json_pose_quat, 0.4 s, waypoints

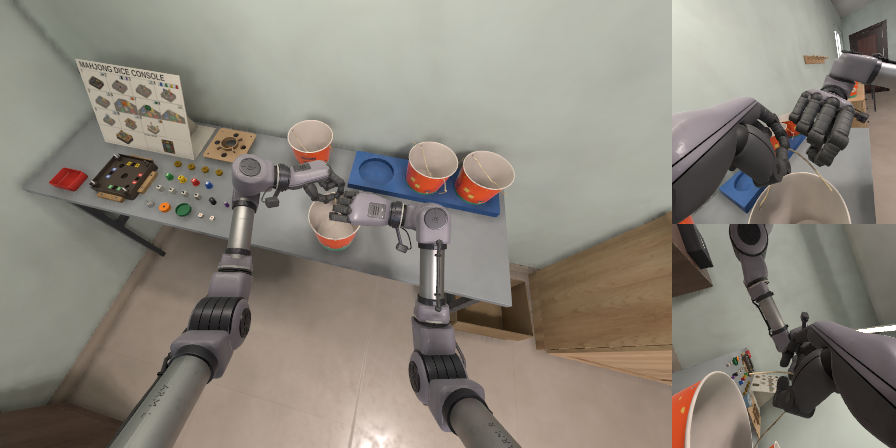R 561 -3 1028, 49 66 -57, -29 74 61, 5, tips 16 32 108, 22 61 110, 5 44 74, -11 40 66, -27 38 59. L 593 -3 1048, -15 -60 -79, -46 75 -48, 0, tips 14 -42 109, 21 -49 110, 5 -45 62, -12 -43 56, -28 -40 51. Base. Head 0 62. Camera 224 0 1596, 47 0 -88, 0 -100 0
{"right": {"position": [0.561, -0.003, 1.028], "rotation": [0.292, -0.044, 0.885, 0.359], "gripper": 0.005, "thumb": [0.016, 0.032, 0.108], "index": [0.022, 0.061, 0.110], "middle": [0.005, 0.044, 0.074], "ring": [-0.011, 0.040, 0.066], "little": [-0.027, 0.038, 0.059]}, "left": {"position": [0.593, -0.003, 1.048], "rotation": [0.144, 0.203, -0.924, 0.291], "gripper": 0.000, "thumb": [0.014, -0.042, 0.109], "index": [0.021, -0.049, 0.110], "middle": [0.005, -0.045, 0.062], "ring": [-0.012, -0.043, 0.056], "little": [-0.028, -0.040, 0.051]}, "base": [0.000, 0.000, 0.000], "head": [0.001, 1.083]}

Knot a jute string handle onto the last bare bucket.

{"right": {"position": [0.568, 0.009, 1.023], "rotation": [0.301, -0.040, 0.878, 0.369], "gripper": 0.004, "thumb": [0.015, 0.032, 0.108], "middle": [0.005, 0.044, 0.073], "little": [-0.027, 0.038, 0.060]}, "left": {"thumb": [0.016, -0.049, 0.105], "index": [0.020, -0.042, 0.105], "middle": [0.005, -0.045, 0.063], "ring": [-0.012, -0.042, 0.056], "little": [-0.027, -0.039, 0.052]}}
